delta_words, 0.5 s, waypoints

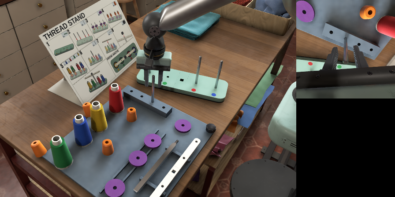R 27 636 763, 0 100 0, -99 0 11, 34. Base. Camera 762, 1 68 73, 100 -1 0

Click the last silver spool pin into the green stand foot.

R right 0 ccw 1 close 34
